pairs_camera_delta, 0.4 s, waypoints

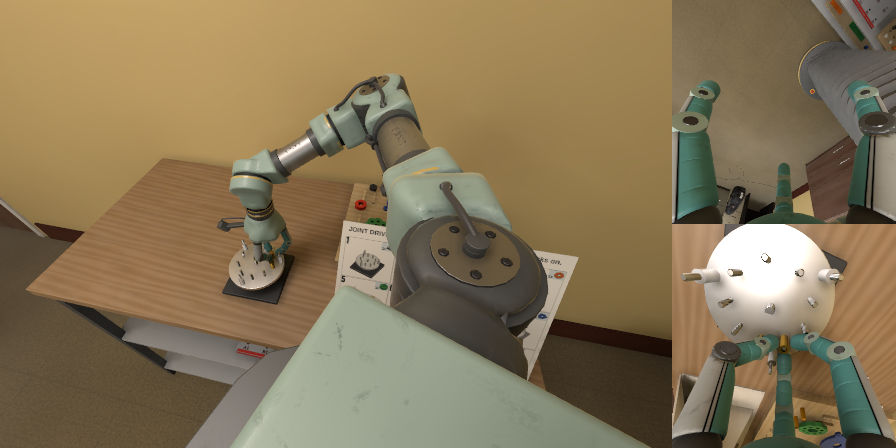R -165 72 739, -1 67 75, 37 -69 62, 16, tips 0 -15 146, 14 9 146, -13 8 146. L -427 282 78, 0 67 74, 53 -63 57, 142, tips 0 82 147, 71 -41 147, -71 -41 147. Base. Head -58 48. Camera 677, 0 -67 -74

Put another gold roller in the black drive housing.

R: position x=+40 y=-27 z=-30 grip=+1 thumb thumb_x=+0 thumb_y=+0 thumb_z=+0 index index_x=+2 index_y=+0 index_z=+1 middle middle_x=+0 middle_y=+0 middle_z=+0 | L: position x=+0 y=+0 z=+0 rotation rx=+0.1 ry=+0.0 rz=+0.0 | base forward=+0 left=+0 turn_left=+0.1 | head pan=+0.1 tilt=+0.0
